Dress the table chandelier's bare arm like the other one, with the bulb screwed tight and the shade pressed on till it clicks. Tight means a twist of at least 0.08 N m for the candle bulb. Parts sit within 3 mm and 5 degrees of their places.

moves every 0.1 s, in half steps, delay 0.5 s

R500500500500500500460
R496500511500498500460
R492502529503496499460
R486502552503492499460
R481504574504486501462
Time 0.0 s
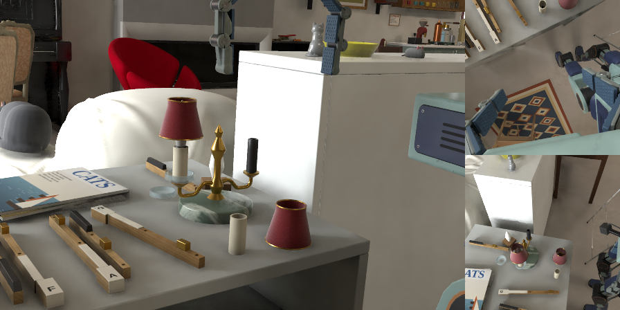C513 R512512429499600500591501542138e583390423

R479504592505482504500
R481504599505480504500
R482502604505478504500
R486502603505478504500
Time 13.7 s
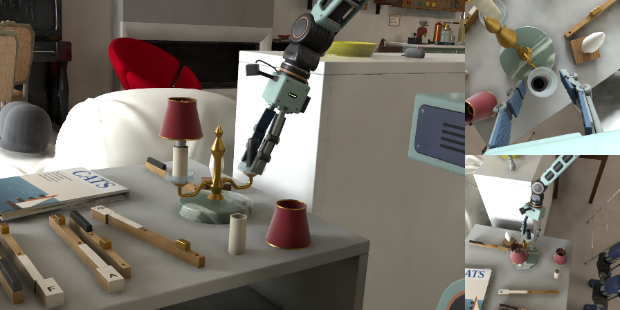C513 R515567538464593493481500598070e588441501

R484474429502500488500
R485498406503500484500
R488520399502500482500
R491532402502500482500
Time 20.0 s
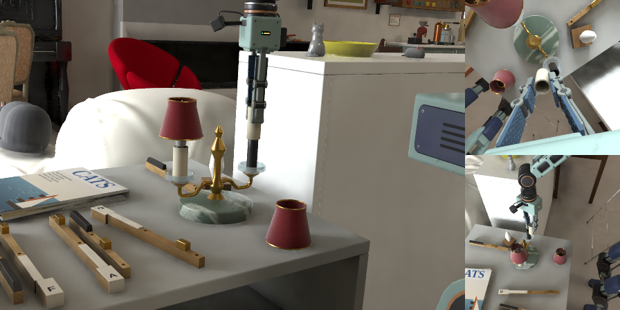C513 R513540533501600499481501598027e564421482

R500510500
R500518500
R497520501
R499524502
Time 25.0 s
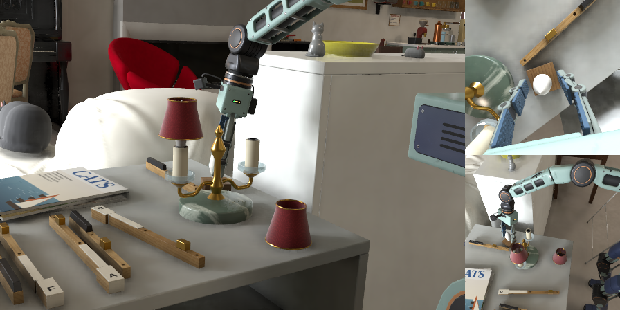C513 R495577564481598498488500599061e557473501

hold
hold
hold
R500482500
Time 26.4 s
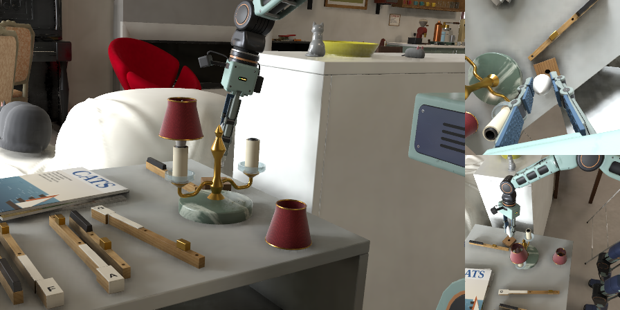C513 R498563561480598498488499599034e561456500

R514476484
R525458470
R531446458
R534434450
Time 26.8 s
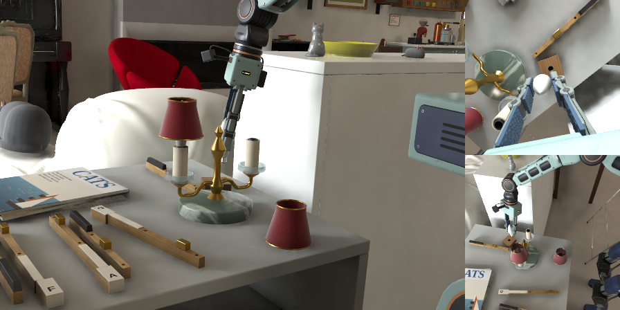C513 R499561559481598498488500599034e562453499

R534432450
R536438451
R533452452
R525476462
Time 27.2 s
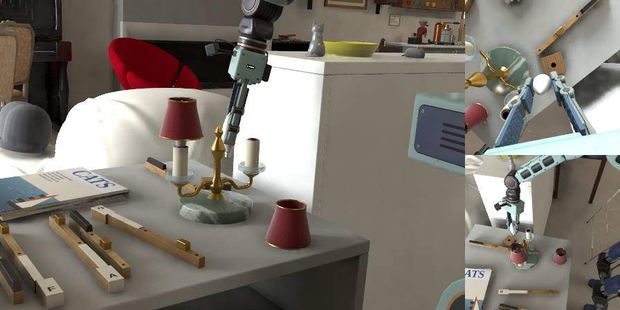C513 R502556556480598498488500599034e565445498

R515496474
R509504486
hold
R500500500
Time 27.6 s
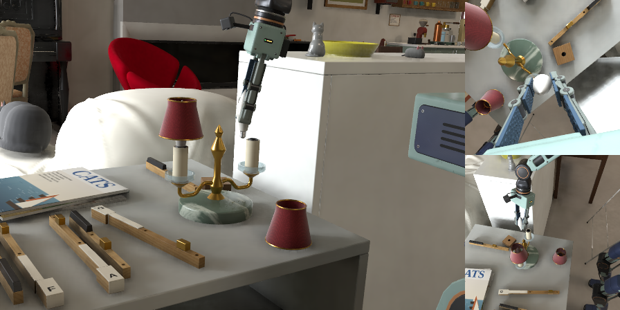C513 R509542545480598499489499599034e573427490

hold
hold
hold
R500508500
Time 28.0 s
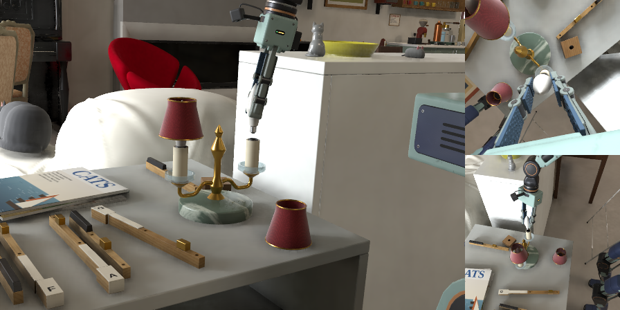C513 R513539538480598498488500599034e576421486

R500516500
R499518502
R500516500
R500514500
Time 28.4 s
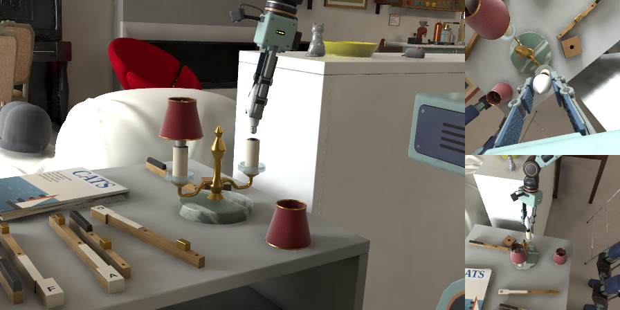C513 R513539538480598498488500599034e576421486

R500514500
R500508500
hold
hold
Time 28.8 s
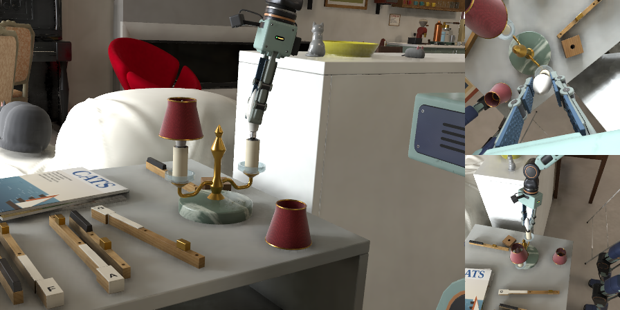C513 R513542539480598498488500599034e575422487

R500504500500500500514
hold
hold
hold
R498500499502500494500
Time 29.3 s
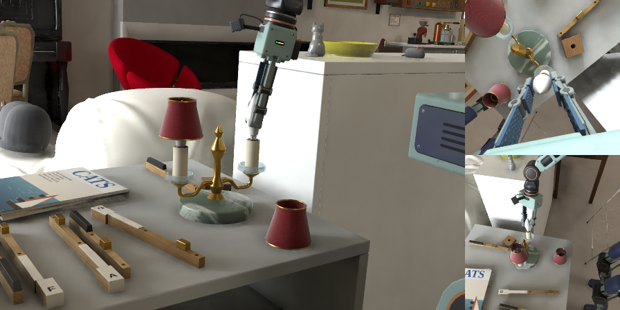C513 R513544539480598498488500599034e575423488

R498500499501500484500
R496498499502500475500
R498498499505500474500
R500498500503500480500
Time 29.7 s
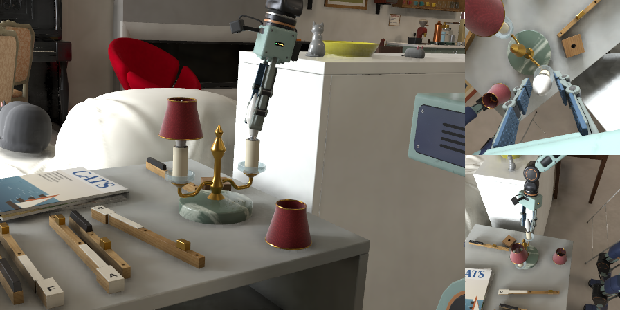C513 R513545539481598498488500599048e575424488

R500498500501500490500
hold
hold
hold
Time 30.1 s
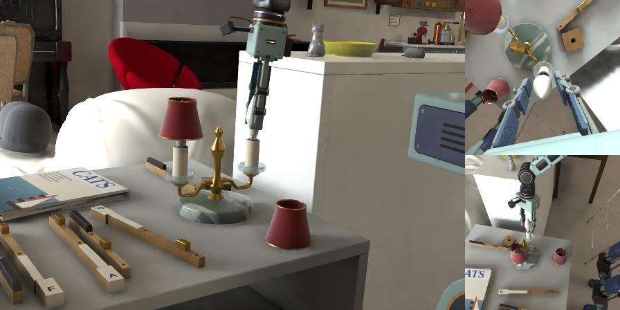C513 R513544538494600499488500599048e568424486

R499500502500460500500
R499500502499422502500
R502500501499410502500
R500500500500408500500
R500500500500408500500
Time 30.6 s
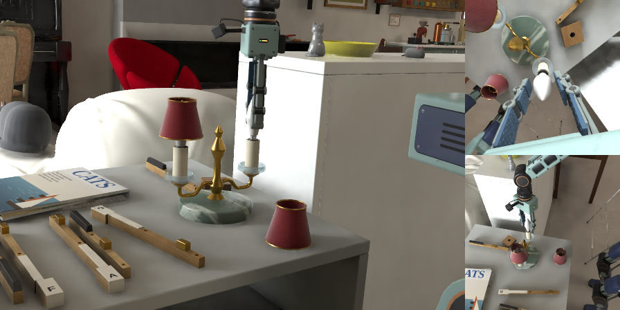C513 R513544538500600500488500599048e563426485

R500500500499408502500
R500500500499408502500
R500500500500408500500
R500500500502408501500
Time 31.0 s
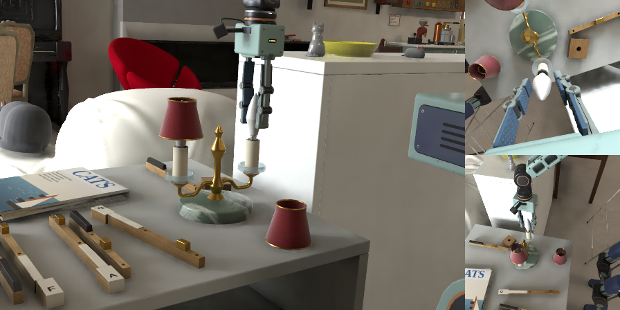C513 R513544539500600500445500583048e567427487

R500498500499414502500
R500498500500448500500
R499500502500482500500
hold
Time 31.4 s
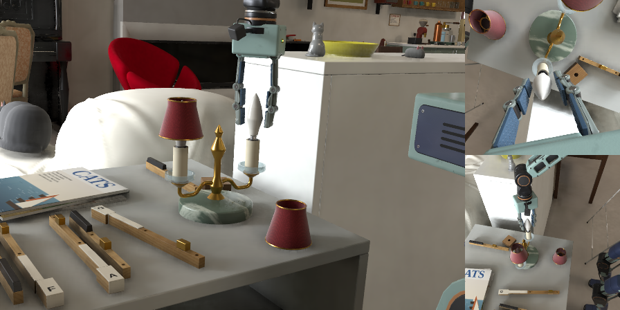C513 R513544538500600500404500526048e571429491

R500500500500500500484
hold
hold
hold
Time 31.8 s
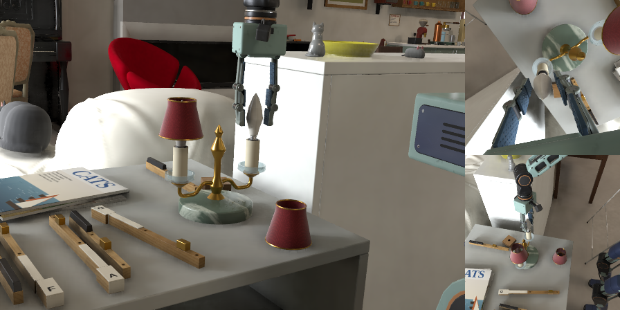C513 R513544539500600500405501470048e575431493

R500500500500508500500
R500502500500546500500
R500502500500586500500
R500502500500602500500
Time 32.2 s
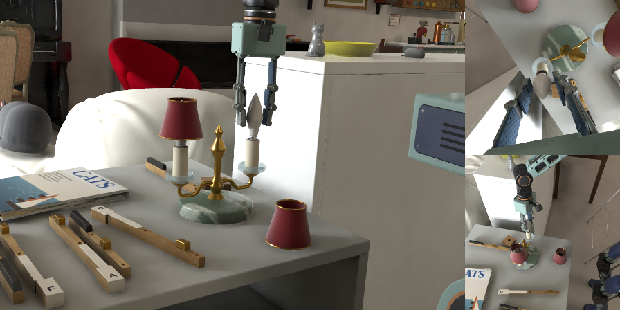C513 R513544538501600500405501468039e575431493

R500502500500606500500
R500502500501604498500
R498502499501608498500
R498502499500606500500
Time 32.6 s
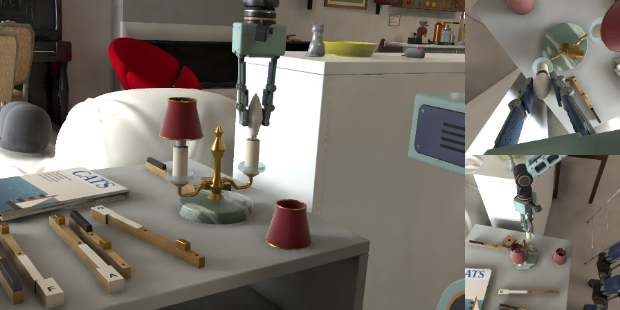C513 R513544539500600500401500483034e574430493

R498502499500604500500
R498504499501604498500
R498504499501606498500
R500504500500606500500
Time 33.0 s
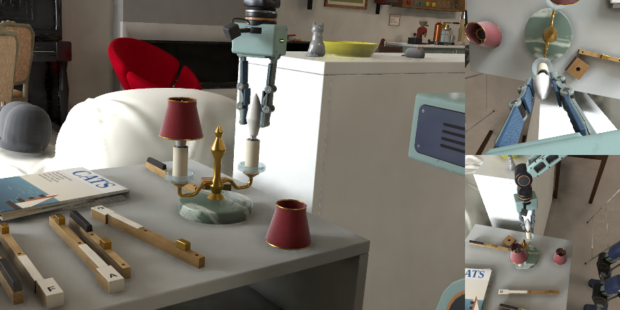C513 R513544539500600500419500558034e569428489

R500504500500606500500
R500504500499606497500
R500504500499604497500
R500504500501606498500
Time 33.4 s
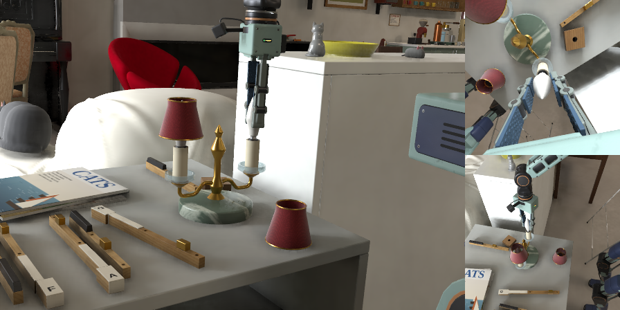C513 R513544538500600500486500599034e563425485

R500504500501606498500
R500504500501604498500
R500504500501602498500
R502506501501606498500
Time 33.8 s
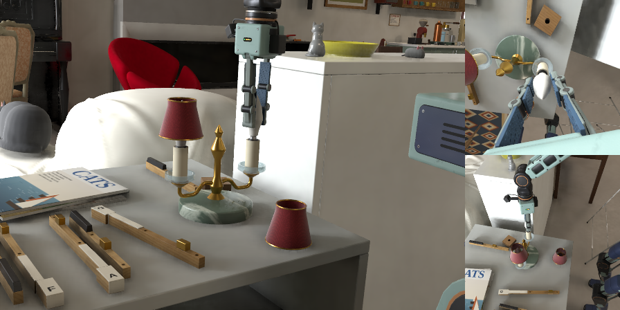C513 R513544538500600500563500578034e557425481

R502506501499604497500
R502506501499606497500
R502506501501606498500
R502506501501608498500
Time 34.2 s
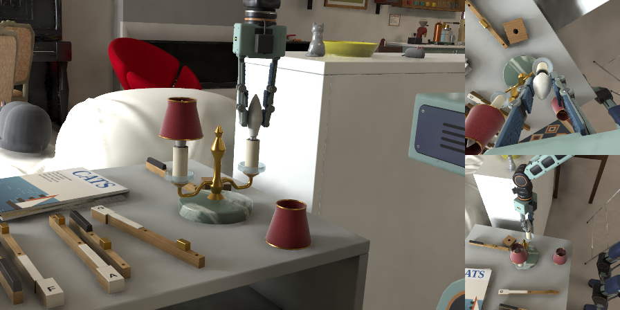C513 R513544538500600500600500508034e551425476

R502506501499600497500
R502506501499562497500
R502506501501520498500
hold
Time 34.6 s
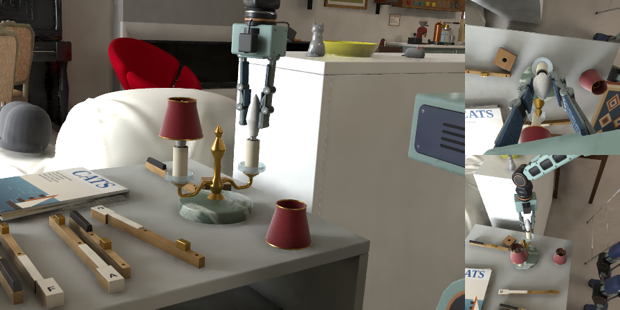C513 R513544538500600500575500434034e546426473

hold
R502504501500498500510
hold
hold
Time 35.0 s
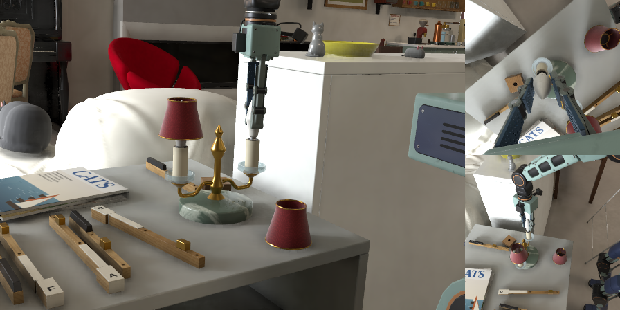C513 R513544539500600500518500402034e541428469

hold
R501500498500476500500
R500500500500436500500
R500500500500408500500
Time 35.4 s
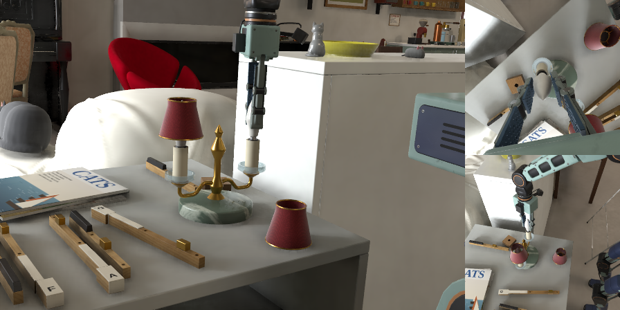C513 R513544539500600500516500401039e541428469

R500500500500400500500
R500500500499400502500
R500500500499400502500
R499500502500400500500
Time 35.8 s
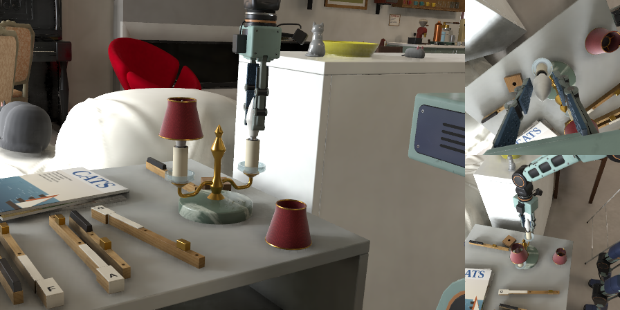C513 R513545538500600500530500405044e541428470

R497498501500400500500
R498498499499400502500
R500500500499400502500
R502500501500400500500
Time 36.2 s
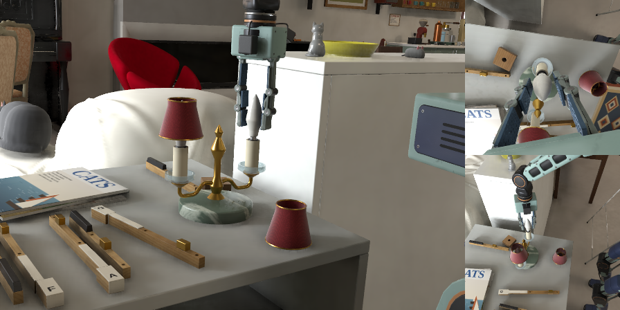C513 R513545538500600500588500452044e546426473

R500500500500398500500
R500500500499402502500
R500500500499398502500
R500500500500402500500
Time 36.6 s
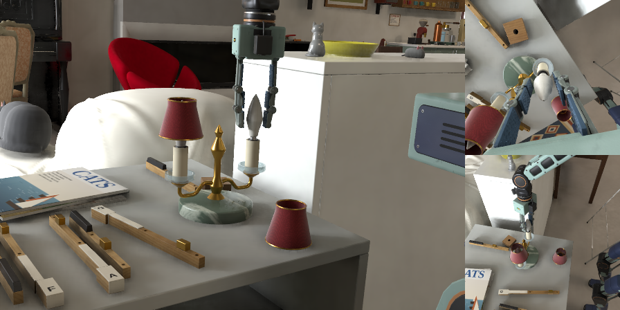C513 R513545539500600500596500527044e552425477

R501500498500400500500
R500500500500398500500
R500500500500398500500
R499500502499400502500
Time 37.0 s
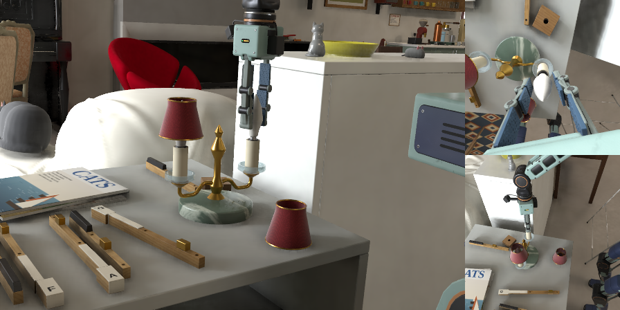C513 R513545539500600500550500587044e558425481

R500500500499402502500
R500500500500400500500
R500500500500400500500
R500500500500400500500
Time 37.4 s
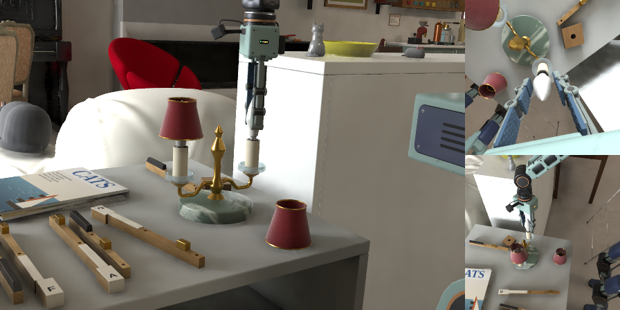C513 R513545538500600500475500597044e563426485

R500500500500398500500
R500500500499424502500
R500500500499464502500
R500500500500492500500
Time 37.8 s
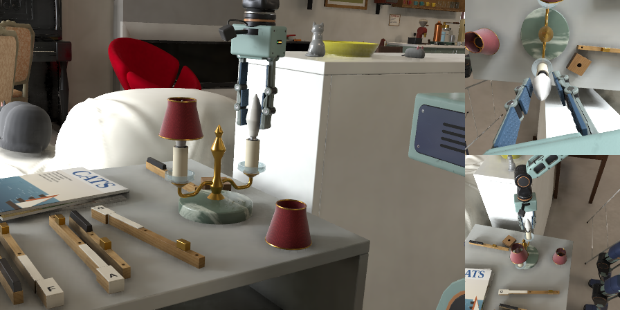C513 R513545539500600500415500552044e569428489

R498500499
R500500500500502500488
hold
R500500500500500500500
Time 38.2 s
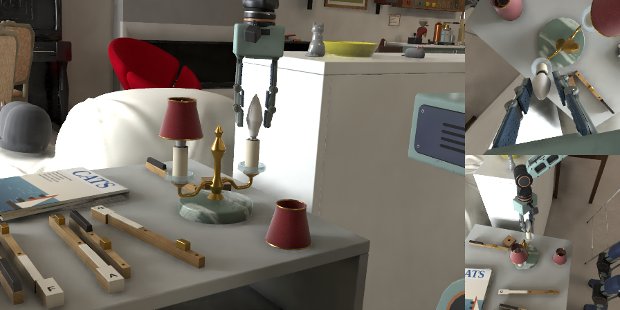C513 R513545539500600500400500492044e574430493

hold
R498500499500524500500
R498502499500568500500
R498502499500596500500
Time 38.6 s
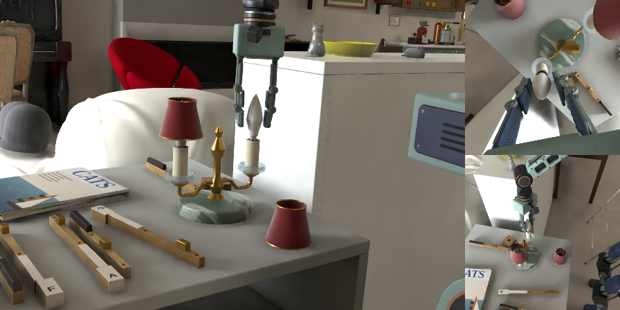C513 R513545539500600500400500491040e574431493

R498502499500606500500
R498502499500608500500
R498502499501608498500
R496502499499606497500
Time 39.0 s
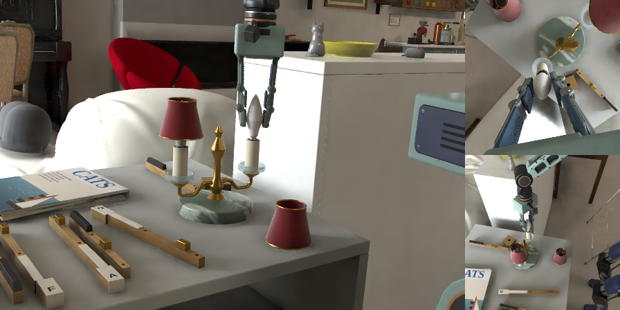C513 R513545539500600500400500506034e573430492

R496502499498608499500
R496502499500608500500
R496502499501606498500
R497504501501606498500
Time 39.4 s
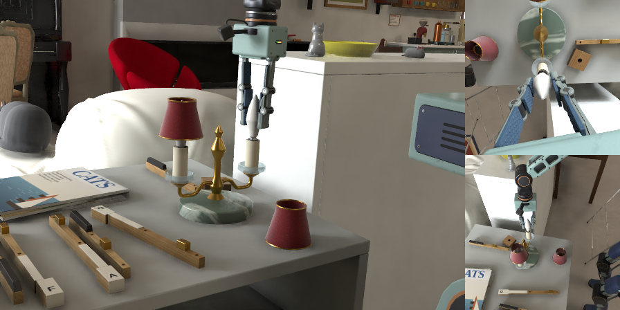C513 R513545539500600500435500576034e568427489

R497504501500606500500
R497504501500606500500
R497504501501608498500
R497504501501610498500
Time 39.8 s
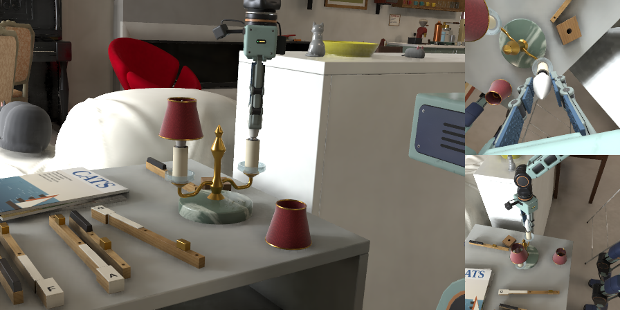C513 R513545538500600500511500599034e562426484

R497504501501606498500
R499504502501608498500
R499504502501606498500
R499504502501608498500
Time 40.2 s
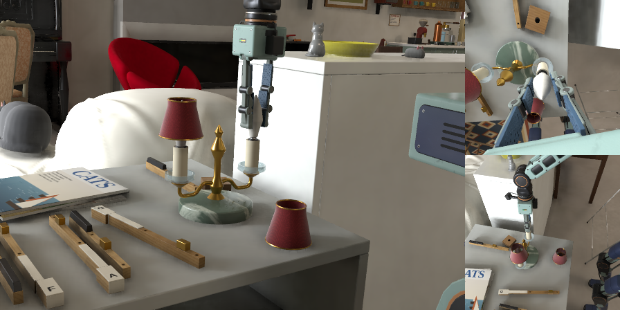C513 R513545538500600500580500560034e557425480

R499504502501608498500
R499504502501608498500
R502504501501610498500
R502504501501610498500
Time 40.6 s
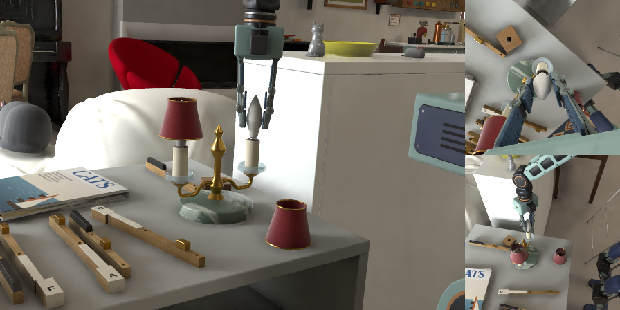C513 R513545538500600500599500483034e550425476

R502506501501608498500
R502504501499584497500
R502504501499538497500
hold
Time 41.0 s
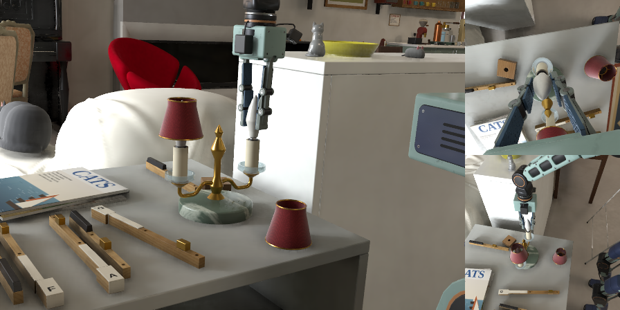C513 R513545538500600500555500417034e545427472

hold
R502504501500500500510
hold
hold
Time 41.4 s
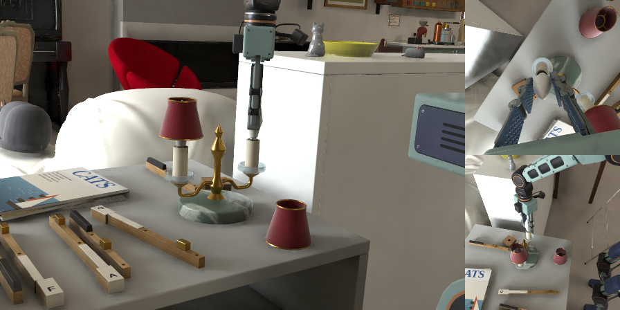C513 R513545539500600500491500400034e539429468

hold
R500500500500492500500
R500500500500454500500
R500500500500414500500
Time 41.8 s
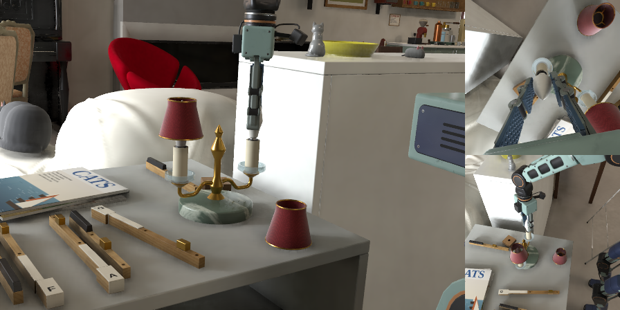C513 R513545539500600500489500401036e539429468

R500500500500398500500
R500500500499394502500
R500498500499394502500
R500498500499394502500
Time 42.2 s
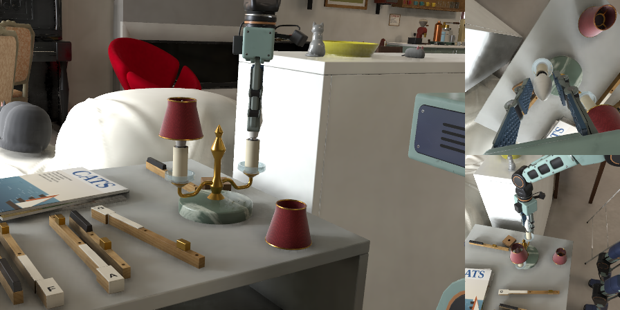C513 R513545539500600500497500400044e539429468

R498500499499394502500
R499500502500396500500
R500500500500394500500
R500500500499394502500
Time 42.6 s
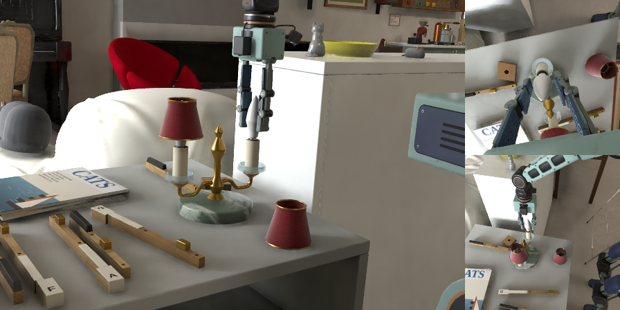C513 R513545539500600500568500426044e544427472

R500500500499396502500
R500498500499396502500
R500498500500394500500
R500500500500392500500
